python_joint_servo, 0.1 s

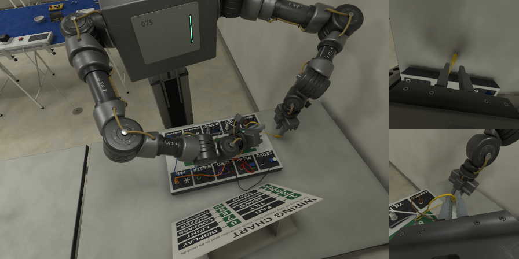R joints 74 1 -111 77 -2 26 -147, 431 225 188, -32 90 -30, 72 44 54, 11. L joints 77 55 -104 112 -69 -16 44, 417 363 67, 0 -1 -100, 98 -19 0, 22. Torso joints 794. Base. Camera 774 -129 831, -55 15 -82, 36 93 -6
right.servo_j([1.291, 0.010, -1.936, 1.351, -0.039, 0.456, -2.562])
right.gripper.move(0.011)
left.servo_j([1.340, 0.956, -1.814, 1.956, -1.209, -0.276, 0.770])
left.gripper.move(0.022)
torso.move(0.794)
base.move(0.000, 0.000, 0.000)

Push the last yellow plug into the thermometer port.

right.servo_j([1.291, 0.011, -1.936, 1.351, -0.039, 0.457, -2.562])
right.gripper.move(0.000)
left.servo_j([1.335, 0.949, -1.818, 1.951, -1.212, -0.287, 0.773])
